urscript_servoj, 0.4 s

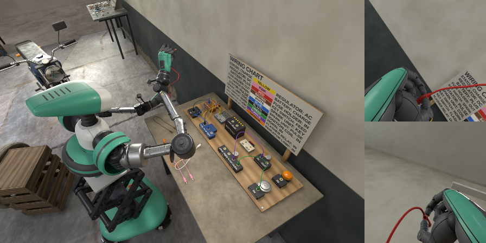R joints 108 50 -77 116 -29 -47 90, 583 -70 542, 98 18 10, -14 23 96, 1, tips 18 35 106, 19 56 108, 7 45 63, -10 43 56, -22 42 51. L joints 50 33 -59 122 -29 -54 159, 555 -33 232, 58 -82 6, -81 -58 -7, 0, tips 18 -36 106, 19 -56 107, 6 -45 63, -11 -43 56, -22 -42 51. Torso joints 204. Base. Camera -48 -790 984, 46 52 -72, 69 -72 -8
servoj([1.8910, 0.8734, -1.3434, 2.0249, -0.5039, -0.8287, 1.5667]) # right
rq_move(253) # right
set_thumb([0.018, 0.035, 0.106]) # right
set_index([0.019, 0.056, 0.108]) # right
set_middle([0.007, 0.045, 0.063]) # right
set_ring([-0.010, 0.043, 0.056]) # right
set_little([-0.022, 0.042, 0.051]) # right
servoj([0.8697, 0.5715, -1.0293, 2.1355, -0.4989, -0.9485, 2.7738]) # left
rq_move(255) # left
set_thumb([0.018, -0.036, 0.106]) # left
set_index([0.019, -0.056, 0.107]) # left
set_middle([0.006, -0.045, 0.063]) # left
set_ring([-0.011, -0.043, 0.056]) # left
set_little([-0.022, -0.042, 0.051]) # left
set_torso([0.204])
set_base([0.000, 0.000, 0.0000])

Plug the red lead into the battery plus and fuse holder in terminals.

servoj([1.8965, 0.7830, -1.3043, 1.8290, -0.9176, -0.6801, 1.6889]) # right
rq_move(255) # right
set_thumb([0.020, 0.053, 0.095]) # right
set_index([0.023, 0.039, 0.096]) # right
set_ring([-0.010, 0.044, 0.056]) # right
set_little([-0.021, 0.041, 0.051]) # right
servoj([0.7982, 0.5304, -0.9884, 2.1216, -0.5020, -0.9232, 2.7815]) # left
set_thumb([0.019, -0.049, 0.100]) # left
set_index([0.023, -0.039, 0.092]) # left
set_middle([0.006, -0.044, 0.064]) # left
set_ring([-0.011, -0.043, 0.055]) # left
set_little([-0.021, -0.042, 0.051]) # left
